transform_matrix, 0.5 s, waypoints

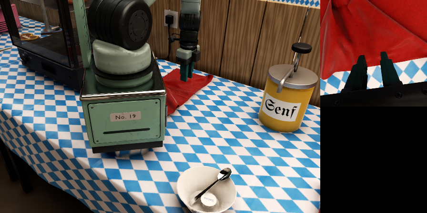R 247 263 68, 0 0 -100, 71 71 0, 28. Camera -2 -694 573, 12 82 -55, 99 -14 0
matrix: -0.708 0.706 -0.003 0.247 0.706 0.708 0.005 0.263 0.005 0.001 -1.000 0.068; gripper: 0.028

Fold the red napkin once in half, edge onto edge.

matrix: -0.734 0.679 0.000 0.245 0.679 0.734 0.002 0.262 0.001 0.001 -1.000 0.014
